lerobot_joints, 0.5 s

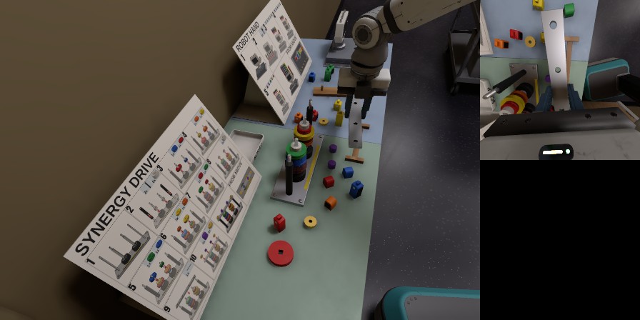R joints 48 32 97 0 51 51, 432 -413 133, 1 0 -100, -99 16 -1, 29. Torso joints 471. Camera 621 206 638, 15 -66 -73, -99 -9 -12
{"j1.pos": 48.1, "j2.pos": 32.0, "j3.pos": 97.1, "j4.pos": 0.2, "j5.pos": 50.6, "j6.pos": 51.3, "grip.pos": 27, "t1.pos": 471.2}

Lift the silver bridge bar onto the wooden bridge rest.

{"j1.pos": 51.4, "j2.pos": 40.6, "j3.pos": 101.5, "j4.pos": 0.6, "j5.pos": 38.0, "j6.pos": 43.9, "grip.pos": 0, "t1.pos": 471.4}
